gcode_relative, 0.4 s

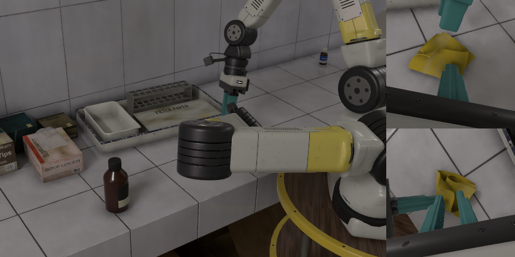R 453 -234 86, 8 30 -95, 39 -89 -25, 24. L 422 -182 20, 12 -70 -70, -99 -17 -1, 0. Camera 313 1186 841, 14 -87 -48, -98 -17 2

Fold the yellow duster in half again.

T1 G91 G1 X1.4 Y11.8 Z-3.9 A-3.9 B-3.4 C14.9 S27.6
T2 G91 G1 X0.0 Y0.1 Z-0.9 A0.0 B0.0 C0.0 S0.3
